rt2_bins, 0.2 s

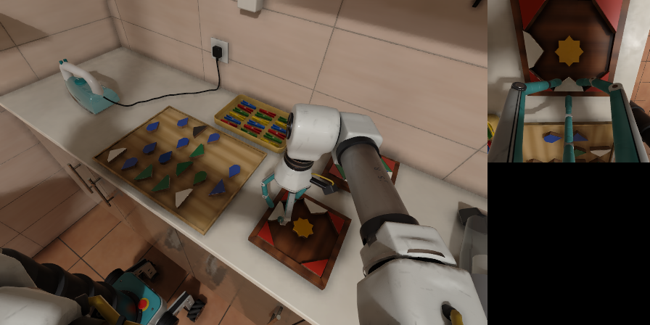R 469 -376 46, 0 0 -100, -86 51 0, 36, tips 0 -24 199, 21 13 199, -22 12 200. Base. Camera 144 -430 598, 56 31 -76, 54 -84 5

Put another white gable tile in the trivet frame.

0 125 146 137 128 128 136 193 128 127 128 129 129 128 127 129 128 128 128 128
